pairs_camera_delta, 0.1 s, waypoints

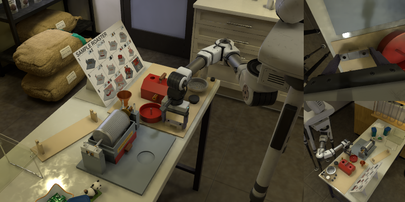R 100 96 1355, 0 78 62, -90 -27 34, 89. Base. Camera 947, 0 -79 -62

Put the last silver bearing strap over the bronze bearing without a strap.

position x=+0 y=+0 z=+0 rotation rx=-0.2 ry=+0.3 rz=+0.4 grip=-40 | base forward=+0 left=+0 turn_left=+0.0
